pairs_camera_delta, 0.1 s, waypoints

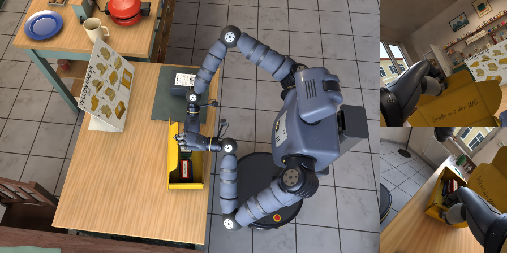R 27 53 1496, 1 55 83, -8 83 -55, 0, tips 15 38 123, 16 57 125, 6 45 63, -10 42 56, -22 42 51. L -54 50 1273, -74 8 67, 66 32 68, 0, tips 15 -44 123, 16 -55 126, 6 -45 63, -10 -43 56, -22 -42 51. Base. Camera 2304, -3 -43 -90

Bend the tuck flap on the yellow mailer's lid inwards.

R: position x=+0 y=+0 z=+0 rotation rx=-0.6 ry=+0.1 rz=+0.0 thumb thumb_x=+3 thumb_y=+18 thumb_z=-7 index index_x=+3 index_y=-19 index_z=-8 middle middle_x=+0 middle_y=+0 middle_z=+0 ring ring_x=+1 ring_y=-1 ring_z=+1 little little_x=+1 little_y=-1 little_z=+1 | L: position x=+3 y=+12 z=+25 rotation rx=-0.5 ry=-8.6 rz=+4.1 thumb thumb_x=+3 thumb_y=-24 thumb_z=-11 index index_x=+6 index_y=+31 index_z=-16 middle middle_x=+0 middle_y=+0 middle_z=+0 ring ring_x=+1 ring_y=+1 ring_z=+1 little little_x=+0 little_y=+0 little_z=+0 | base forward=-1 left=+0 turn_left=+0.0
